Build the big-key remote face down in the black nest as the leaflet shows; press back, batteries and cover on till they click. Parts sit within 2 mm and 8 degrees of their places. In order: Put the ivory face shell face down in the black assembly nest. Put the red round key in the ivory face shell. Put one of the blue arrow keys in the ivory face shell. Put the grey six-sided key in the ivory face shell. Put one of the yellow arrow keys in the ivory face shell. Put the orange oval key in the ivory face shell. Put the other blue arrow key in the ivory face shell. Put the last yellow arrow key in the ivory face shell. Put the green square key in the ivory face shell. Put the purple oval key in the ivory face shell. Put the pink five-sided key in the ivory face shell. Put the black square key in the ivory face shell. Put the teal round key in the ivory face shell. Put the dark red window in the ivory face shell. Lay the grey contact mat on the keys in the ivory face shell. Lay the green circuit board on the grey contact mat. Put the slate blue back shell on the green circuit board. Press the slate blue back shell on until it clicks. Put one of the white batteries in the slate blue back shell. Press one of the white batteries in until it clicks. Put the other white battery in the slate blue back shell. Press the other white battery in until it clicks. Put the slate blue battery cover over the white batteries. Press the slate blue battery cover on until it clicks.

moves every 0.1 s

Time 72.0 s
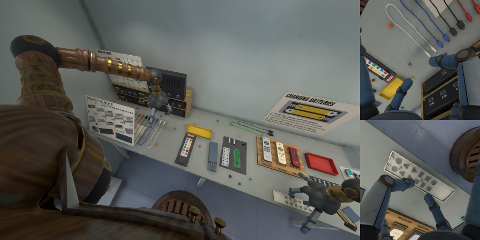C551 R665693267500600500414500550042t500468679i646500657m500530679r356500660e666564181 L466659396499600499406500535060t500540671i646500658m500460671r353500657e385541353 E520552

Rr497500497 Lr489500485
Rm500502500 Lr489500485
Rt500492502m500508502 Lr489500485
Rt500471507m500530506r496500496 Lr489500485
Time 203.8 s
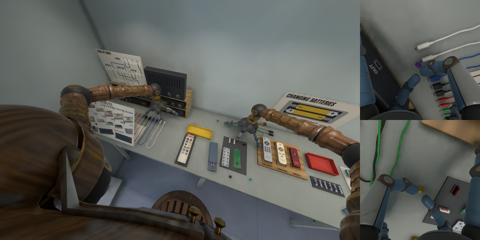C552 R622702375500600500428500431017t500481663i644500659m500518663r354500658e652590283 L459696417500600499508499400007t500513663i646500657m500487663r356500659e386586352 E520552

R500504499
R500502499
hold
R500500499
Rt500503500m500498500
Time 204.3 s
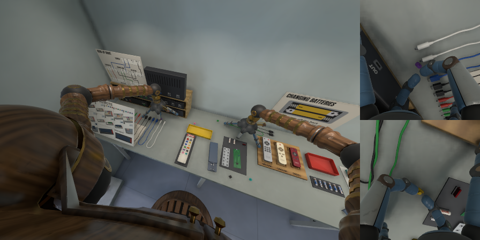C552 R622703375500600500428500431017t500481663i644500659m500518663r354500658e651591283 L459696417500600499508499400007t500513663i646500657m500487663r356500659e386586352 E520552

Rt500505500m500495500
Rt500505500
Rt500505500m500495500
Rt500505500m500495500
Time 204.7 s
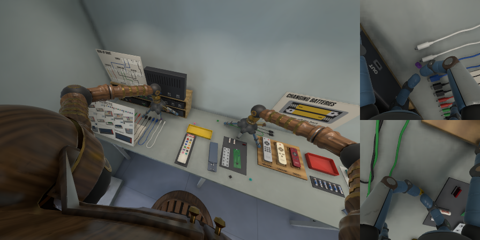C552 R622703375500600500428500431006t500488663i644500659m500513663r354500658e651591283 L459696417500600499508499400007t500513663i646500657m500487663r356500659e386586352 E520552

Rt500505500m500495500
Rt500505500m500495500
Rt500501498i501500499m500498497r501500501
Rt500503496i498500502m500495495r506500505
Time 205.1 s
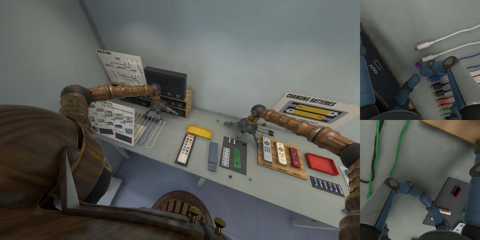C552 R622703375500600500428500431001t500490663i644500659m500511663r355500658e651591283 L459696417500600499508499400007t500513663i646500657m500487663r356500659e386586352 E520552

Ri494500505r507500506
Ri492500506m500494497r508500506
Ri492500506r508500506
R500500499500500500500i493500505r508500506
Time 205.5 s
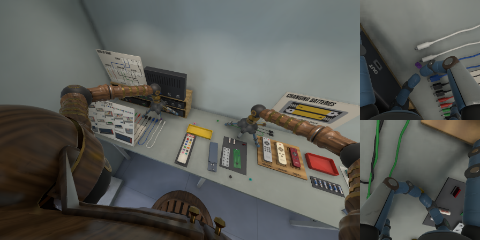C552 R622703375501600500428500431001t500490663i637500665m500510663r364500665e651591283 L459696417500600499508499400007t500513663i646500657m500487663r356500659e386586352 E520552

Rt500504498i495500504r508500505
Rr508500505
R499501499r508500505
Ri498500501r508500505
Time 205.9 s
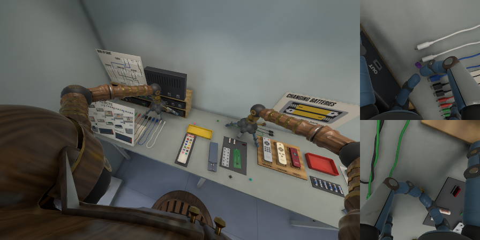C552 R622703375501600499427500431001t500490663i634500668m501510663r373500672e651590284 L459696417500600499508499400007t500513663i646500657m500487663r356500659e387586352 E520552

hold
R500499499
R500497498e499498502
R500494498
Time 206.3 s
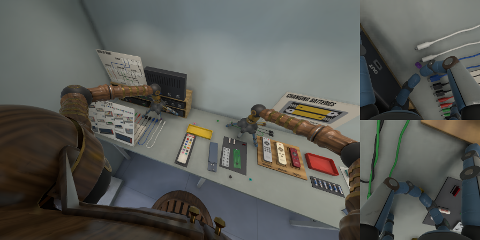C552 R622703375501600500428500431001t500490663i627500672m501510663r378500674e651590283 L459696417500600499508499400007t500513663i646500657m500487663r356500659e386586352 E520552

R500491499
R500491499
R500490499
R501491499
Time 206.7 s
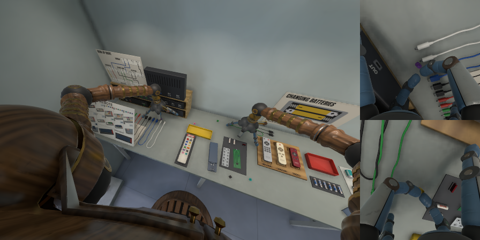C552 R622699375500600500428500431001t500490663i627500673m501510663r378500674e652588283 L459696417500600499508499400007t500513663i646500657m500487663r356500659e386586352 E520552

R501491499
R500493499
R500495499
R500497499
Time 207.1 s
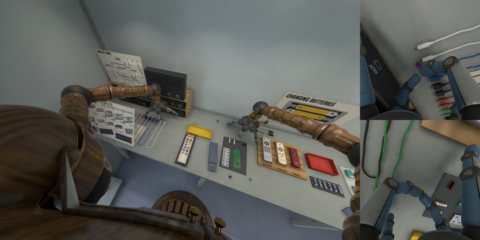C552 R622696375500600500428500431001t500490663i627500673m501510663r378500674e653587282 L459696417500600499508499400007t500513663i646500657m500487663r356500659e387586352 E520552

hold
hold
R492496497
R483493495
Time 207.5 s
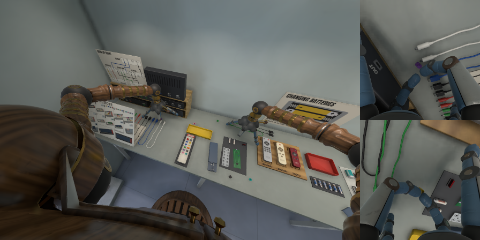C552 R619695374500600500428500431001t500490663i627500673m501510663r378500674e653586282 L459696417500600499508499400007t500513663i646500657m500487663r356500659e386586352 E520552

R474490494500501500500e497495507
R467489493e495495509
R462491492e493498511
R459494491500501500500e491501512
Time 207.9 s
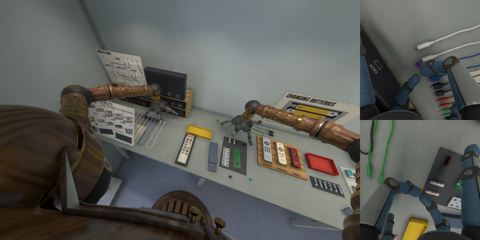C552 R605691372501600500427501432001t500490663i627500673m501510663r378500674e652583285 L459696417500600499508499400007t500513663i646500657m500487663r356500659e387586352 E520552

R456498490e489503514
R454499490e487504516
R452500489499501501500e485506517
R451499488e483506518
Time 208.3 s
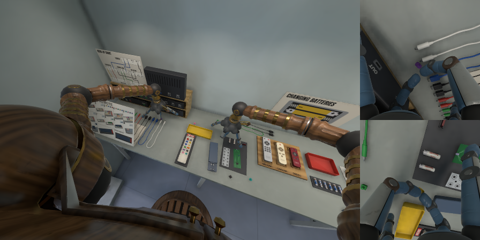C552 R584691367500600500425500433001t500490663i627500673m501510663r378500674e647584290 L459696417500600499508499400007t500513663i646500657m500487663r356500659e387586352 E520552

R450499487
R449500487500500500500
R449500487500501500500
R450500487e475507522
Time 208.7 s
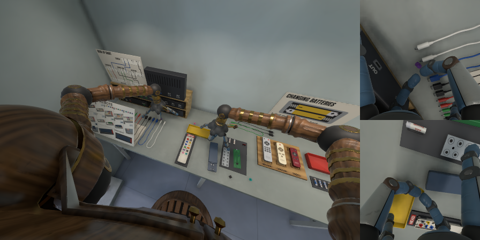C552 R562691362501600500425500434001t500490663i627500673m501510663r378500674e639588298 L459696417500600499508499400007t500513663i646500657m500487663r356500659e387586352 E520552

R450500487e474506522
R451501488500501500500e473508521
R454501488e472510519
R456500488e472509517
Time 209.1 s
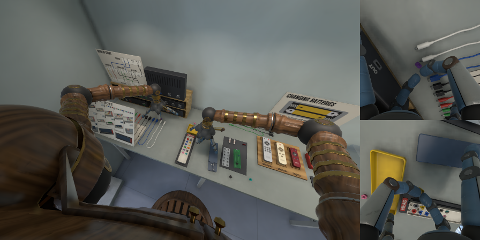C552 R541692357501600499424501435001t500490663i627500673m501510663r378500674e628590307 L459696417500600499508499400007t500513663i646500657m500487663r356500659e387586352 E520552

R460500489500501501500e473508516
R464501490
R468502491
R472502491500500500500
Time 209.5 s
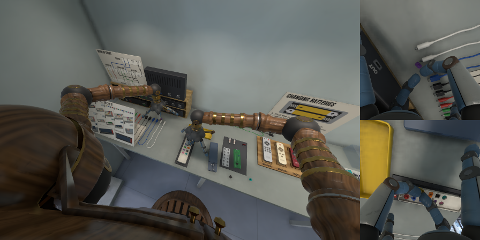C552 R525693353501600499423500436001t500490663i627500673m501510663r378500674e618594313 L459696417500600499508499400007t500513663i646500657m500487663r356500659e387586352 E520552

R479503493500501500500
R485505495
R491510497
R495514497
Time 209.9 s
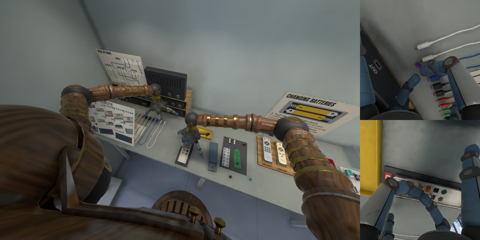C552 R519696352501600499423500436001t500490663i627500673m501510663r378500674e612597315 L459696417500600499508499400007t500513663i646500657m500487663r356500659e387586352 E520552

R498510498500500500500
hold
hold
Rm499494495r501500500
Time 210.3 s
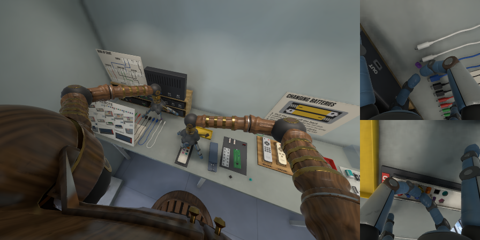C552 R519698352501600499423500436001t500490663i627500673m501510663r378500675e611598315 L459696417500600499508499400007t500513663i646500657m500487663r356500659e387586352 E520552

hold
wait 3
R501499499
hold
hold
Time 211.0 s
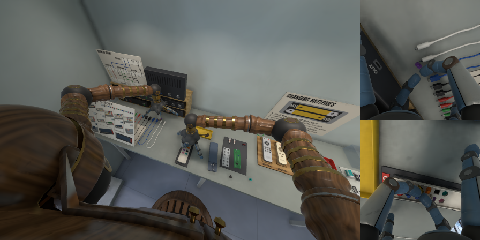C552 R519698352501600499423500436001t500490663i627500673m500510663r379500675e611598315 L459696417500600499508499400007t500513663i646500657m500487663r356500659e387586352 E520552

hold
R501500499500496500500
R501500499500492500500e498494504
R501499499500491500500e498494504
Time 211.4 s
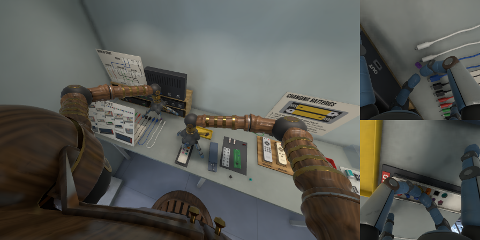C552 R519698352501600499428500431001t500490663i627500673m500510663r379500675e611597316 L459696417500600499508499400007t500513663i646500657m500487663r356500659e387586352 E520552

R501499499500493500500
R501500498500496500500
hold
R500501499
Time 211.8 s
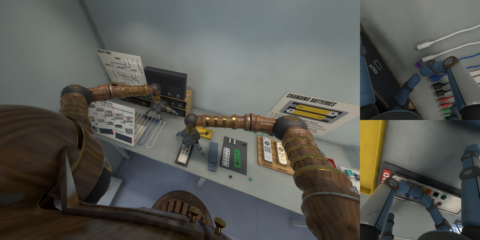C552 R519698352502600499432500427001t500490663i627500673m500510663r379500675e611596316 L459695417500600499508499400007t500513663i646500657m500487663r356500659e387586352 E520552

hold
R500501499
R501501499
R501502498
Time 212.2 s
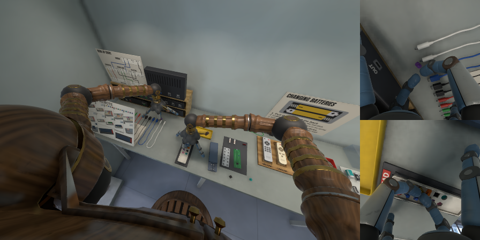C552 R519699352501600499432500427001t500490663i627500673m500510663r379500675e610596316 L459695417500600499508499400007t500513663i646500657m500487663r356500659e387586352 E520552

R501502498
hold
R501503499m500495497
hold
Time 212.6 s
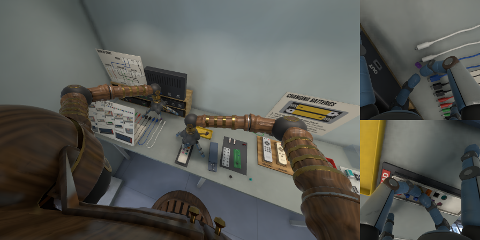C552 R519699352501600499432500427001t500490663i627500673m500510662r379500675e610597316 L459696417500600499508499400007t500513663i646500657m500487663r356500659e387586352 E520552

hold
hold
Rt500502499i503500498m500498499
Rt500500501i501500500m499500500
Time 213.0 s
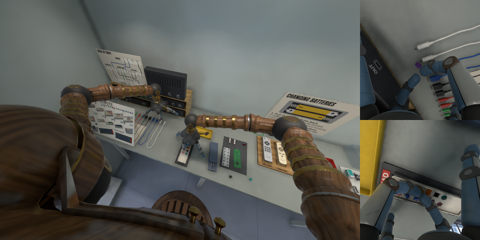C552 R519699352501600498432500427001t500490664i626500673m500510662r379500675e611597316 L459696417500600499508499400007t500513663i646500657m500487663r356500659e387586352 E520552

Rt500499500m500501500
Rt500498500m500502500
Rt500497499i500500501m500503500
R501502499r498500499
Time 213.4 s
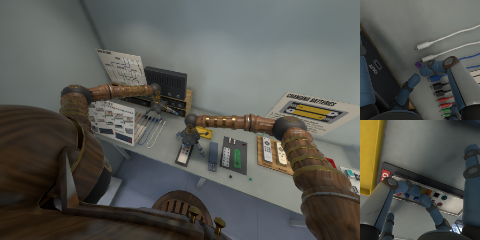C552 R519699352501600498432499427003t500487663i626500673m500510660r379500675e611597316 L459696417500600499508499400007t500513663i646500657m500487663r356500659e387586352 E520552

Ri499500501m500504502
Ri499500501m500504503
Ri499500501m500505503
Ri502500499
R501501498m500506504
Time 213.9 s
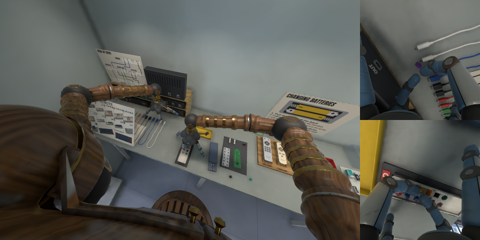C552 R519699352501600498432499427005t500486663i626500673m500511661r378500674e610597316 L459695417500600499508499400007t500513663i646500657m500487663r356500659e387586352 E520552

R501500498
R500497498m500505504
R500493498
R500488499
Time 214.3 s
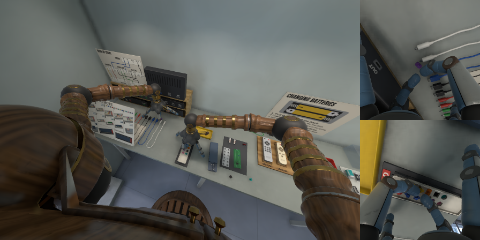C552 R519698352501600499432500427010t500486663i627500673m500516664r378500674e611596316 L459695417500600499508499400007t500513663i646500657m500487663r356500659e387586352 E520552

R501484499i509500494m500498499r490500494
R501487499i507500495m500497498r485500490
R501494499i513500491r482500488
Ri508500494r487500491
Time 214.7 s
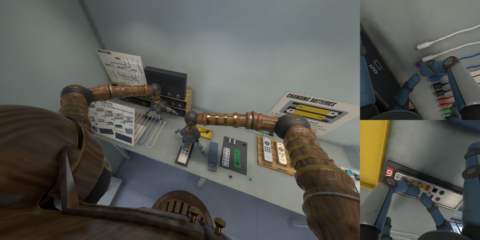C552 R519693352501600499432500427008t500486663i632500669m500514663r365500666e612594317 L459695417500600499508499400007t500513663i646500657m500487663r356500659e387586352 E520552

Rr491500493
Ri510500492r495500496
R501499499500498500500r497500497
R501499499501495500500i508500493r498500498
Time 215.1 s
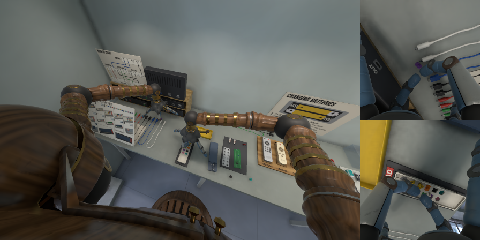C552 R519693352502600499433500426007t500486663i641500662m500514663r355500659e612594317 L459695417500600499508499400007t500513663i646500657m500487663r356500659e387586352 E520552

R501499499501491500500r499500499
R501500498500487500500e498494503
R500500498500485500500e498493503
R500499499501484501500e499494502
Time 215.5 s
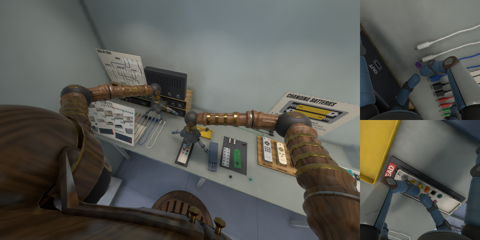C552 R519693352502600500447501415007t500486663i645500658m500514663r354500658e611591318 L459696417500600499508499400007t500513663i646500657m500487663r356500659e387586352 E520552

R501499499501483501500
R502500498501482500500
R501500498500482500500t500499500m500501500
R500499499500483500500
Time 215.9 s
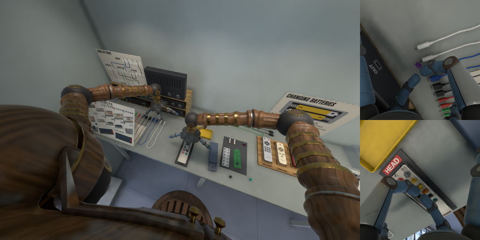C552 R519694352501600501472501404008t500486663i645500658m500514663r354500658e611589318 L459696417500600499508499400007t500513663i646500657m500487663r356500659e387586352 E520552

R501499499501483501500
R501499498501483501500
R501499498501483500500t500499500e498493503
R501500499501483500500e497492503
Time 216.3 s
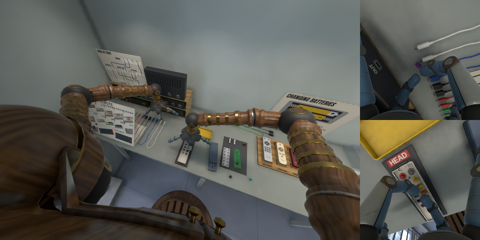C552 R519694352500600502498502400009t500485663i645500658m500514663r354500658e612586319 L459696417500600499508499400007t500513663i646500657m500487663r356500659e387586352 E520552

R500500499500482500500
R500499499500482501500
R501500498501484501500
R502499498501486500500
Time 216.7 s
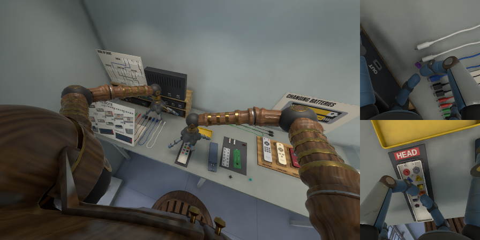C552 R519694352499600503525503403010t500485663i645500658m500514663r354500658e612585319 L459696417500600499508499400007t500513663i646500657m500487663r356500659e387586352 E520552

R501499498500488500500m500501500
R500499499500492500500
R500500499500495500500
hold
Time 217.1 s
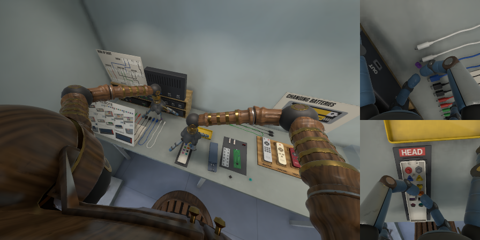C552 R519694352499600503538503408011t500485663i645500658m500515663r354500658e611584320 L459696417500600499508499400007t500513663i646500657m500487663r356500659e387586352 E520552

hold
hold
R502501498
R503504499
R503506500
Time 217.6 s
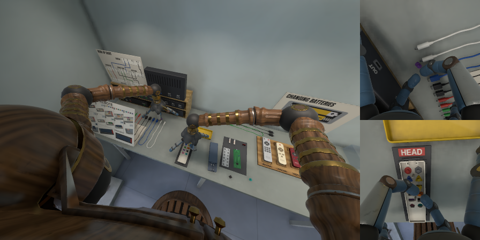C552 R520695352499600502538503408011t500485663i645500658m500515663r354500658e612584319 L459696417500600499508499400007t500513663i646500657m500487663r356500659e387586352 E520552

R502507500
R502506499
R501506499
R501505499
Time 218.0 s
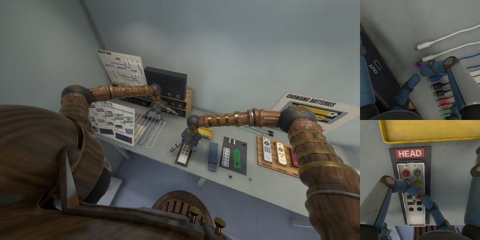C552 R520699352499600502538503408011t500485663i645500658m500515663r354500658e611586319 L459696417500600499508499400007t500513663i646500657m500487663r356500659e387586352 E520552

R501504498e498501501
R500503498
R500502499
hold
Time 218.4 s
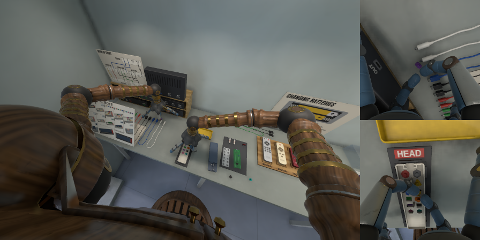C552 R520700352499600502538503408011t500485663i645500658m500515663r354500658e611586319 L459696417500600499508499400007t500513663i646500657m500487663r356500659e387586352 E520552

hold
hold
R500500499
Rt500503500m500497500
Rt500505500m500495500
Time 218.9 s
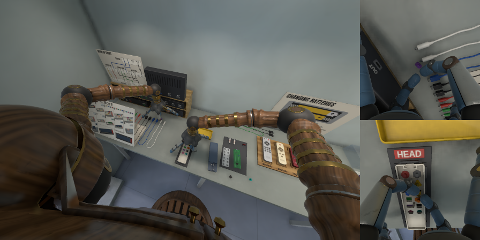C552 R520700352499600502538503408010t500485663i645500658m500515663r354500658e611586319 L459696417500600499508499400007t500513663i646500657m500487663r356500659e387586352 E520552

Rt500505500
Rt500505500m500495500
Rt500505500m500495500
Rt500501499m500499499
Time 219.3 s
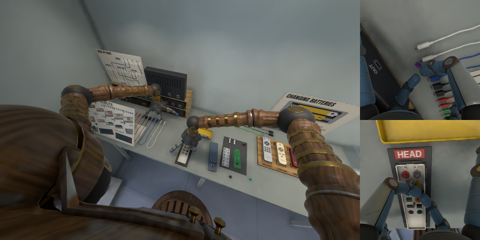C552 R520700352499600502538503408001t500490664i645500658m500511664r354500658e611586319 L459696417500600499508499400007t500513663i646500657m500487663r356500659e387586352 E520552

Rt500502497i499500501m500496496r503500503
Rt500503495i494500505m500494494r508500506
Rt500504497i491500507m500494496
Ri491500507r508500506
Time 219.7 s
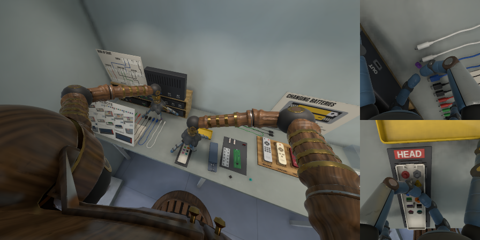C552 R520700352499600502538503408001t500490663i640500662m500510663r361500663e611586319 L459696417500600499508499400007t500513663i646500657m500487663r356500659e387586352 E520552

Ri492500506r508500506
R500498498i492500506r508500505
R500497499i492500505r508500505
R500496499i494500504r508500505
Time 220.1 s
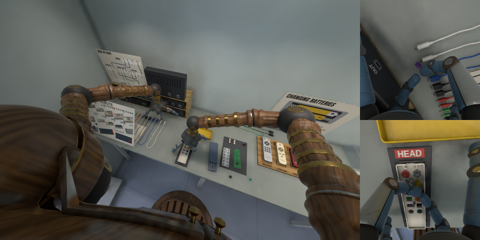C552 R520700352499600502538503408001t500490663i631500670m500510663r370500669e611586319 L459696417500600499508499400007t500513663i646500657m500487663r356500659e387586352 E520552

R501495499
R501494499i495500502r506500504
R501493499i497500502r505500503
R501492499
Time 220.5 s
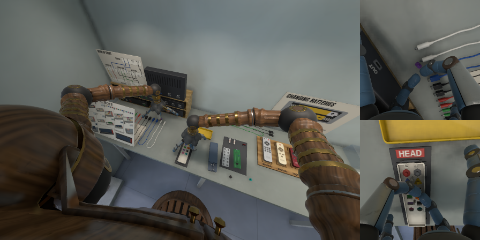C552 R520698352499600502538503408001t500490663i625500673m500510663r377500673e612585319 L459696417500600499508499400007t500513663i646500657m500487663r356500659e387586352 E520552

R500492499i496500502
R500493499i498500501
R500493498
R501495498i499500500
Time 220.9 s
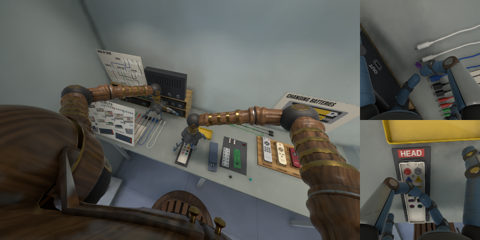C552 R520695352499600503538503408001t500490663i623500674m500510663r378500674e612583319 L459696417500600499508499400007t500513663i646500657m500487663r356500659e387586352 E520552

R501497499
hold
hold
hold
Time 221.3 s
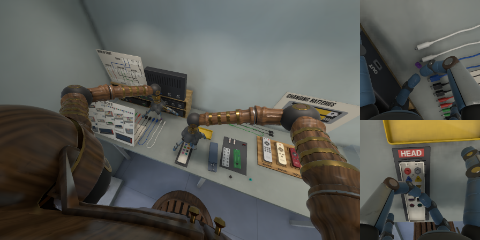C552 R520694352499600502538503408001t500490663i621500674m500510663r378500674e612583319 L459696417500600499508499400007t500513663i646500657m500487663r356500659e387586352 E520552

R498497493500501499500
R495495487500501498500
R491494482500500496500e487495507
R489495477500500495500e482495510
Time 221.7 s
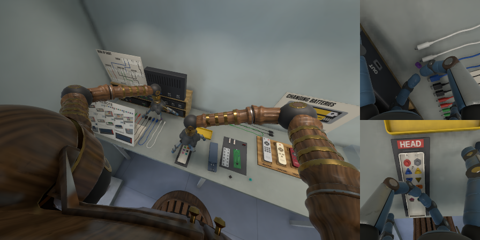C552 R517692346503600502537501407001t500490663i621500674m500510663r378500674e609582321 L459696417500600499508499400007t500513663i646500657m500487663r356500659e387586352 E520552

R486498473501500494500e479498510
R484500470502500494500e476502509
R484501470502500494500e474503509
R486503471502500494500e474505509
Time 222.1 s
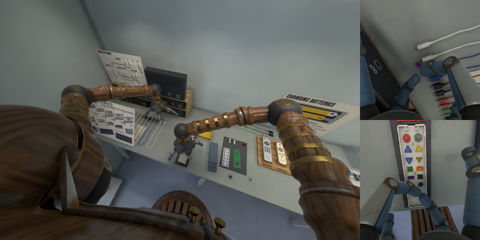C552 R511693334512599505537500407001t500490663i621500674m500510663r378500674e600582325 L460696417500600499508499400007t500513663i646500657m500487663r356500659e387586352 E520552

R489504477502500496500e478506506
R492506483501500497500
R495509490
R498510493
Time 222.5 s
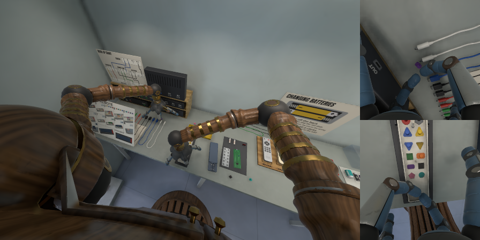C552 R508696328516599507537500407001t500490663i621500674m500510663r378500674e593584327 L460696417500600499508499400007t500513663i646500657m500487663r356500659e388586352 E520552

R500506496
hold
hold
hold
R500500500500499500500
